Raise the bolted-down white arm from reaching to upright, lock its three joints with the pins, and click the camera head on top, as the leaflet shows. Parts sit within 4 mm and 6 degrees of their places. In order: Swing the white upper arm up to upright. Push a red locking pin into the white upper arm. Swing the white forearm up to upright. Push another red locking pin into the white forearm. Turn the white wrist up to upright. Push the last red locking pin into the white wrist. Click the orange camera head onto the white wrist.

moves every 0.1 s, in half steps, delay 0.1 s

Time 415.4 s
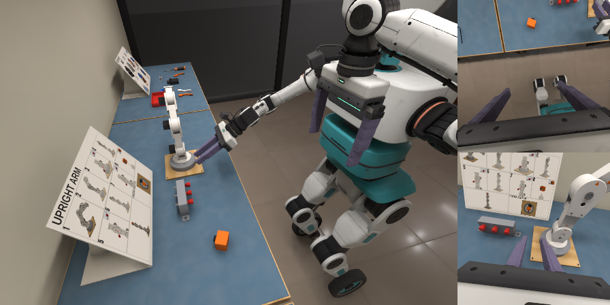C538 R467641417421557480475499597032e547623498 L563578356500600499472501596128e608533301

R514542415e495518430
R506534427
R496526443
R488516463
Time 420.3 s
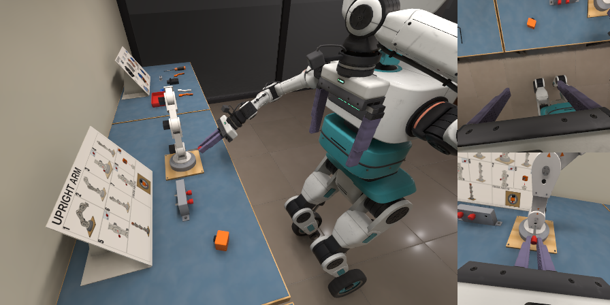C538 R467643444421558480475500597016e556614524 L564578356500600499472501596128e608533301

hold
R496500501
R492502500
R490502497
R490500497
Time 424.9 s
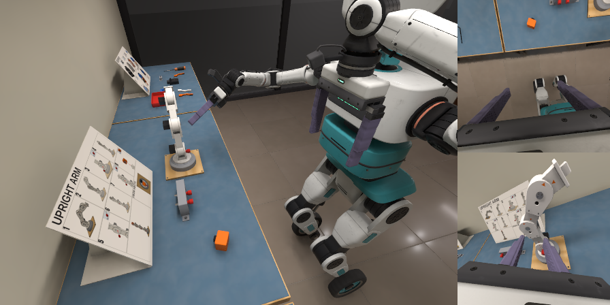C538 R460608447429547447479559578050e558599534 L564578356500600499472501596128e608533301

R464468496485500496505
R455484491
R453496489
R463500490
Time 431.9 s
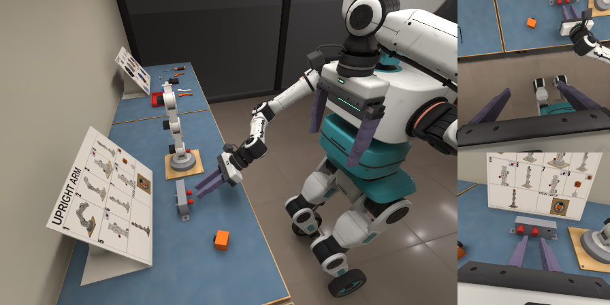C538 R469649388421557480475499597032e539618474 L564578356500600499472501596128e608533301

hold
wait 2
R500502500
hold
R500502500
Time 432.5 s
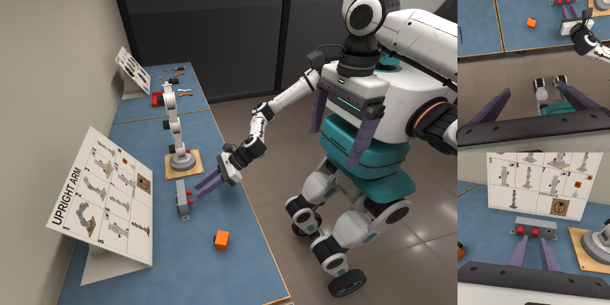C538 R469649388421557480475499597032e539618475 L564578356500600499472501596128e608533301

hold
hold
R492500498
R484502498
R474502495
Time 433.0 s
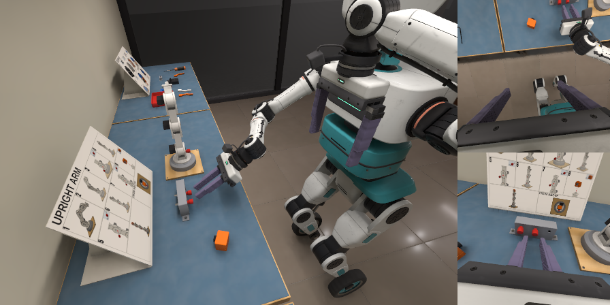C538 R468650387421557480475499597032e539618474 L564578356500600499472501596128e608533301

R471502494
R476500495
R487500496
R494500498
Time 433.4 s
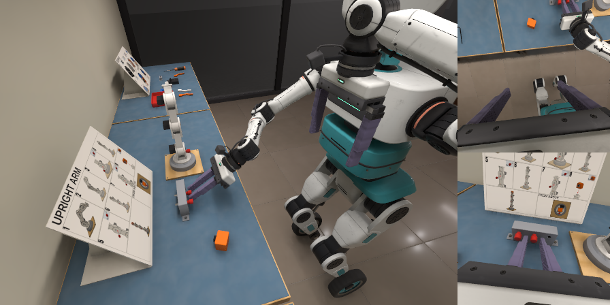C538 R463650386421558480475499597032e538617472 L563578356500600499472501596128e608533301

hold
hold
R500500500500500500468
hold
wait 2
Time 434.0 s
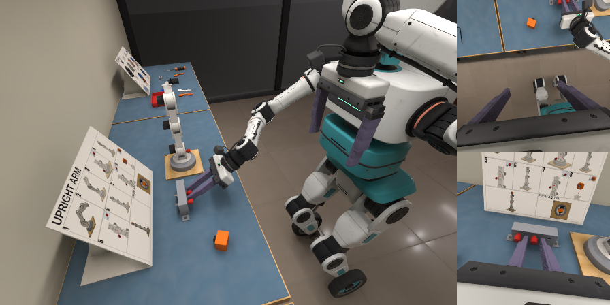C538 R462650386421558480475499597032e538616472 L564578356500600499472501596128e608533301

hold
hold
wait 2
R510500503
R523500507
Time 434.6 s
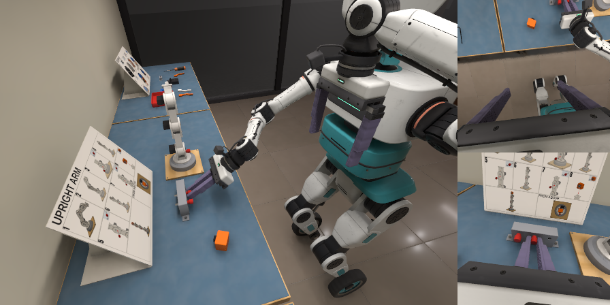C538 R463650386421558480475499597016e539617472 L563578356500600499472501596128e608533301

R544500513e505510524
R562498518e510512532
R561492528e510512536
R549482541
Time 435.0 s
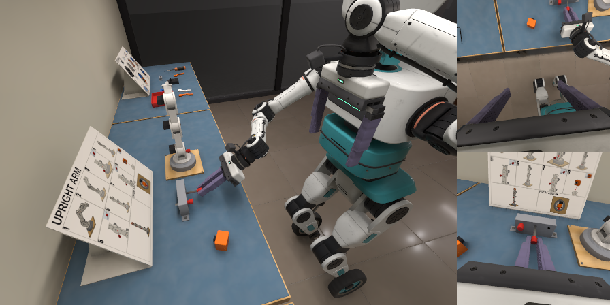C538 R474649391421557479474499597016e540619479 L564578356500600499472501596128e608533301

R531470559
R512456574
R499450583
R492444587e498466579
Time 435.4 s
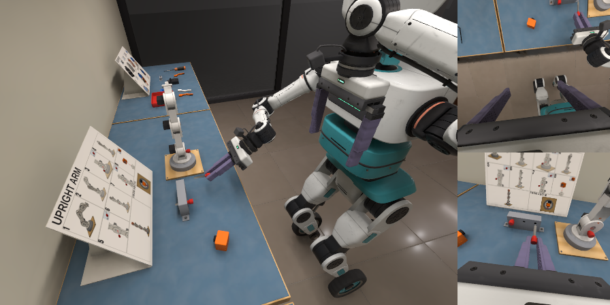C538 R479642404421557479474499597016e541619489 L564578356500600499472501596128e608533301

R487440588e500458579
R485440587e507458577
R485440587e511456576
R487442590
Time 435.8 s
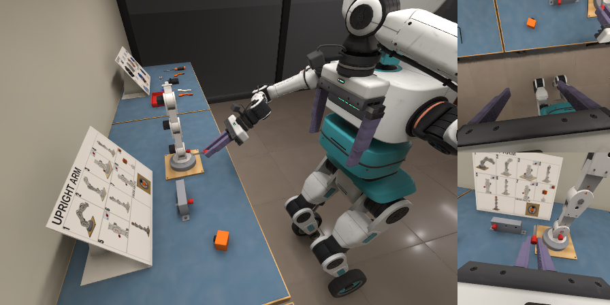C538 R476629423421558479474499597016e542610507 L564578356500600499472501596128e608533301

R487444588
R485446581
R477456560
R471470537
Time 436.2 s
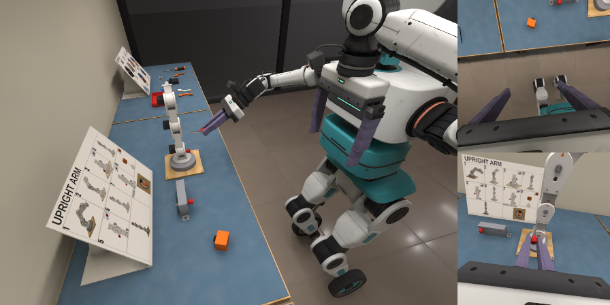C538 R472616442421558479474499597016e548598525 L564578356500600499472501596128e608533301

R472486517
R479496502
R488500497
hold
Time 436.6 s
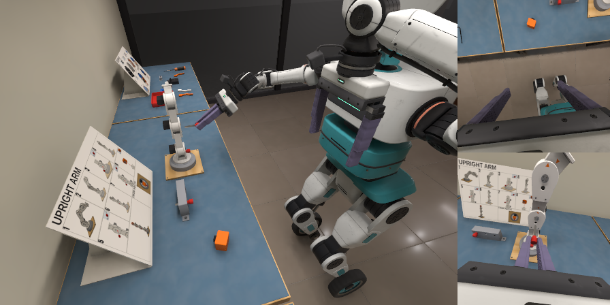C538 R467614444421558480474499597016e547597525 L563578356500600499472501596128e608533301

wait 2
R498500501
R494500500
R490498499
R488500497
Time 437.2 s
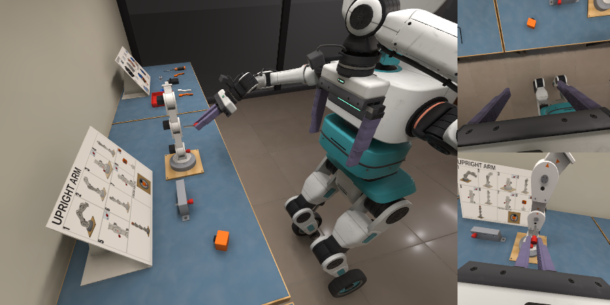C538 R466614444421558480475499597016e547598525 L564578356500600499472501596128e608533301

R488500497
R488500497
R488500497
R490500497
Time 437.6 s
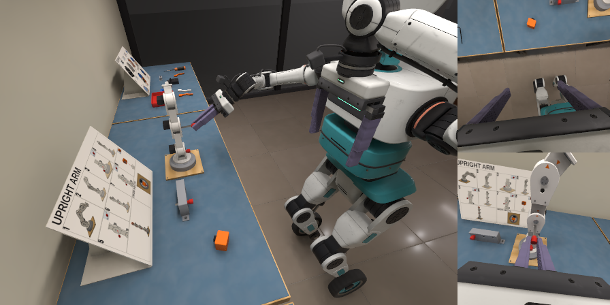C538 R464614444421558480475499597016e546598524 L564578356500600499472501596128e608533301

R490500499
hold
hold
R498500501
R492500500
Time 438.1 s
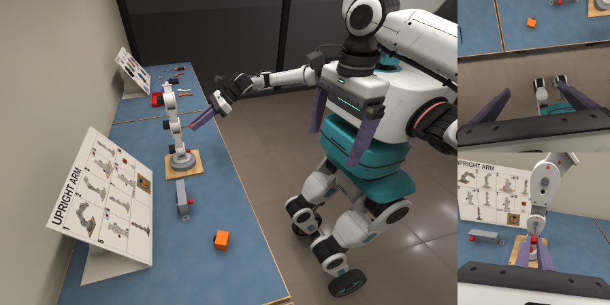C538 R462614443421558479474499597016e545598523 L564578356500600499472501596128e608533301

R486500498
R478500496
R474502495
R473502494e489494488
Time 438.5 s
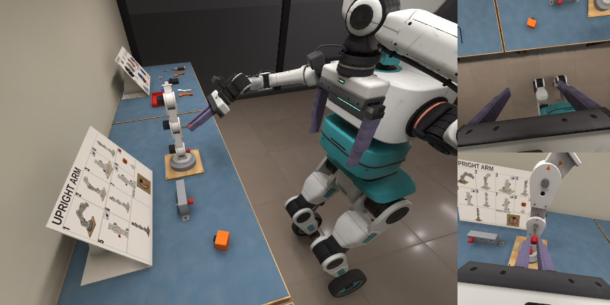C538 R459614442421558479474499597016e544598521 L564578356500600499472501596128e608533301

R474500495e489494488
R478500496
R484500498
R490500499
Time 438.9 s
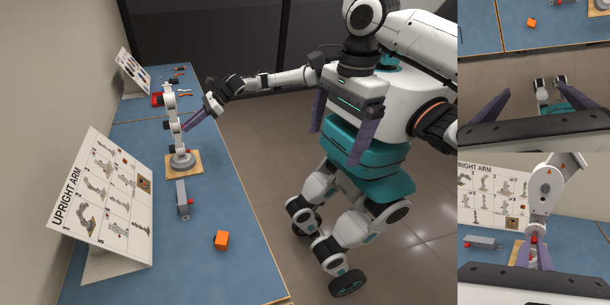C538 R454614441421558480474499597016e542598518 L564578356500600499472501596128e608533301

hold
hold
R494502500
R498502501499500502515
R499502502499500502514
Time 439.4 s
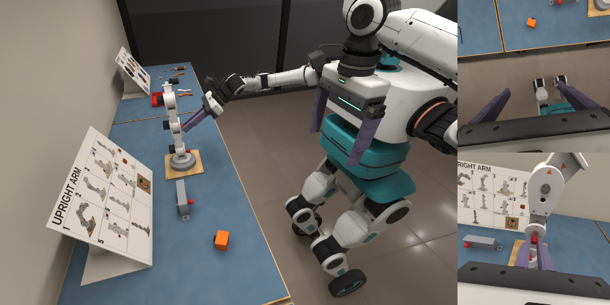C538 R454614441421558480474499597016e542598518 L564578356500600499472501596128e608533301

hold
hold
R502498499
R514500502
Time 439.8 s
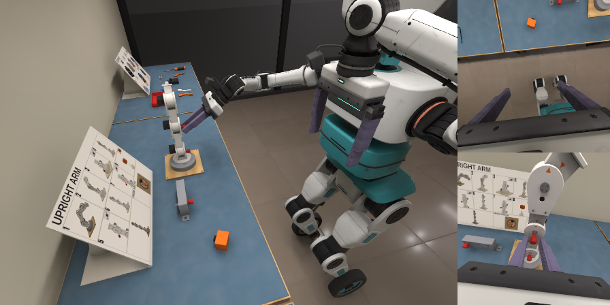C538 R454614441421557480474499597030e542598518 L563578356500600499472501596128e608533301

R527498506498500499508
R536486512494500498500
R539470515488500497516
R525444515481500494500
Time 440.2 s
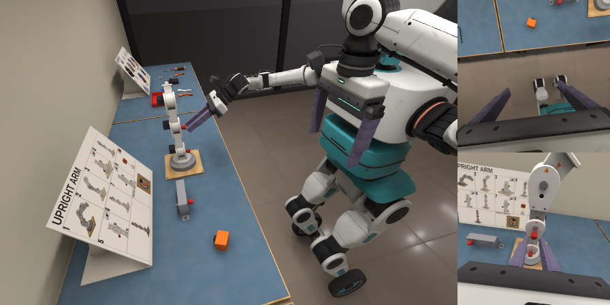C538 R460612443421557478474502597030e546597524 L563578356500600499472501596128e608533301

R505420512471500492524
R493408509467500491500
R487404509465500490506
R485402510465500492500
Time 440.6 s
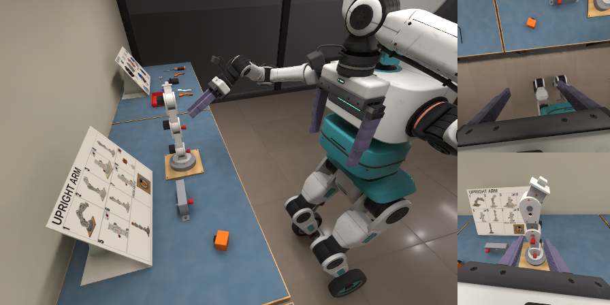C538 R461594446425556465476525594060e546591527 L564578356500600499472501596128e608533301

R483408510465500492500e494476500
R474426503473500494500
R463446498480500496500
R455472489490500497500
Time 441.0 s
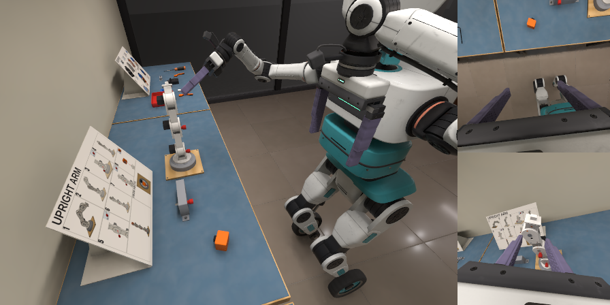C538 R456576447428551453478548585060e543587524 L564578356500600499472501596128e608533301

R451488488
R461498491
R474500495499500502500
R486498498
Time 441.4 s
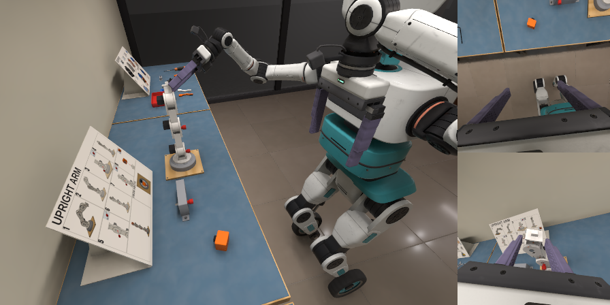C538 R448573445429550451478550584060e539586519 L563578356500600499472501596128e608533301

hold
R500500500
R500500500500500500460
R500500500500500500460
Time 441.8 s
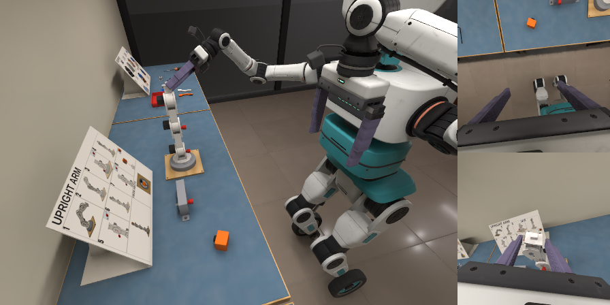C538 R446573445428550451478550584060e538587518 L564578356500600499472501596128e608533301

R500500500500500500460
hold
R500502500500500500460
R500502500500500500490
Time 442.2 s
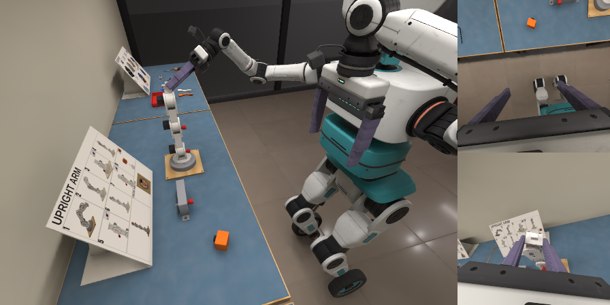C538 R446573444428550451478550583046e538587518 L564578356500600499472501596128e608533301

R500502500500500500490
R500502500500500500490
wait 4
R500500500504500501500
R501498498510500503500
R502498494520500504500
R502496492527500506500
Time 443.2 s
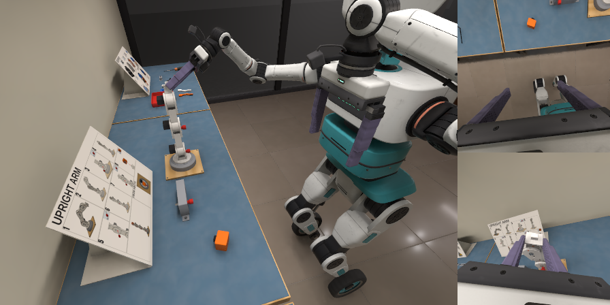C538 R446573444427552455477543587046e537585516 L564578356500600499472501596128e608533301

R503496490529500506500
R503496490529500506500
R503498488529500506500
R503498488529500508500
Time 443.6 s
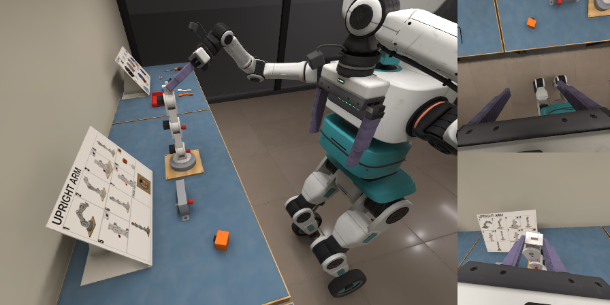C538 R447572442424556467475521594046e533581511 L564578356500600499472501596128e608533301

R503498488529500508500
R503500490527500508500
R502500492519500506500
R501500496512500503500
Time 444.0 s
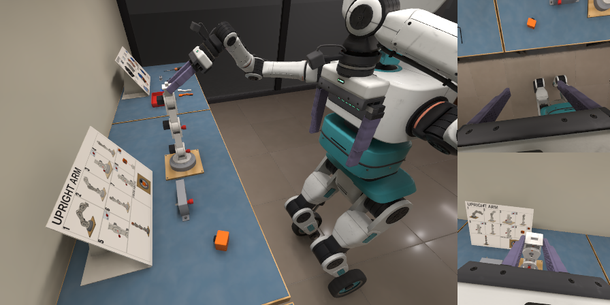C538 R447571440421558479474500597046e531577507 L564578356500600499472501596128e608533301

R501500498506500502500
hold
hold
R500500500500500500516
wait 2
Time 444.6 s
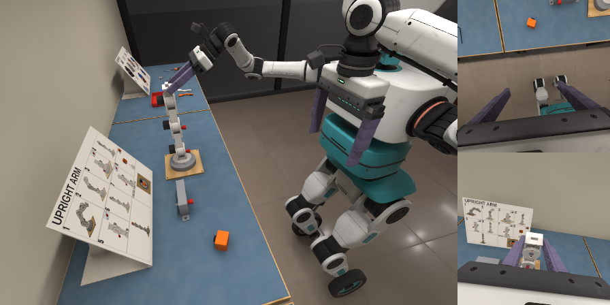C538 R447571439421558480474498597046e531577506 L564578356500600499472501596128e608533301

hold
hold
R500500500
R508500502
R520500504
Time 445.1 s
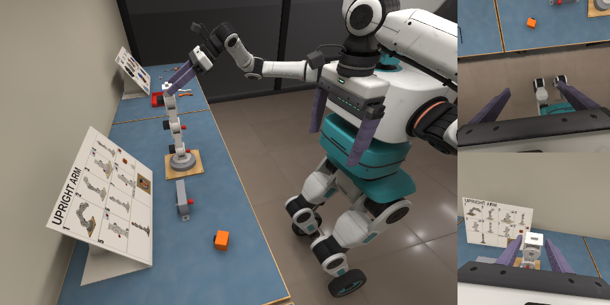C538 R447571439421558480474498597062e531577506 L564578356500600499472501596128e608533301

R536502506500500500503
R554508507e513502527
R557524498500500500495e512510522
R546544476e506520508
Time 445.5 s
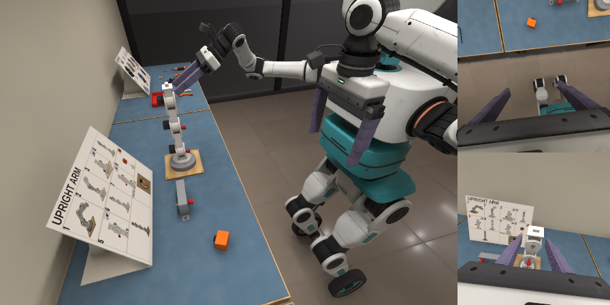C538 R455572441420557480474498597062e533578510 L563578356500600499472501596128e608533301

R532562455501500498491e497524489
R521574440e491528474
R516580436500500500497
R514580435
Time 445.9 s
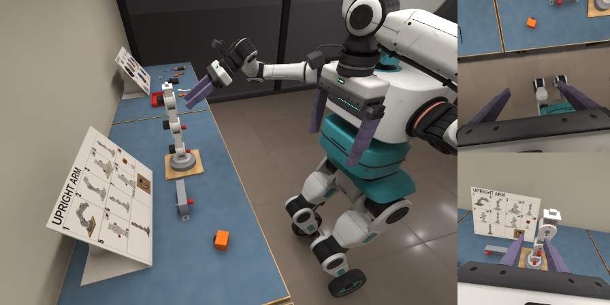C538 R463585432421558480474498597053e533583509 L564578356500600499472501596128e608533301

R514580435498500499496
R514582435
R515584434500500500497
R515584432
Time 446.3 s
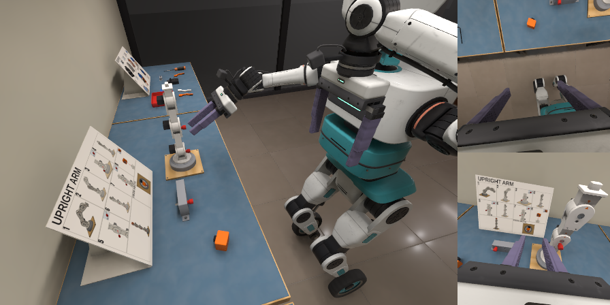C538 R467606416420557480475498597043e531595497 L564578356500600499472501596128e608533301

R515584432498498499496e501536452
R515582432
R515578432500500500497
R517580432500500500500
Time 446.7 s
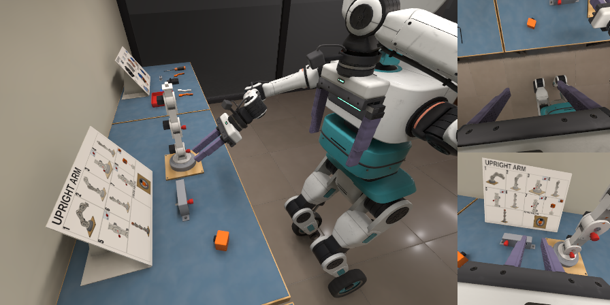C538 R470622402421557480475499597039e531601489 L564578356500600499472501596128e608533301

R517580432500500500496
R517578432e515530442
R512572437498498499500e513524448
R501562446e513520454
